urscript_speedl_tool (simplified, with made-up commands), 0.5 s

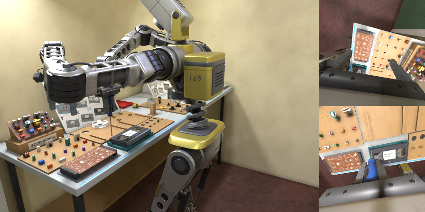R -230 331 1016, 0 100 0, 51 0 86, 25. L -357 262 827, 0 100 0, -84 0 54, 110. Base. Camera 1304, -1 30 95, 100 2 0

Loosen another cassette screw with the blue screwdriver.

right: speedl(in_tool([0.000, 0.000, 0.024, 0.01, 0.00, 1.78]), a=5)
right: rq_move(254)
left: speedl(in_tool([0.000, 0.000, 0.000, 0.00, 0.00, 0.00]), a=5)
left: rq_move(0)
set_base([0.000, 0.000, 0.000])
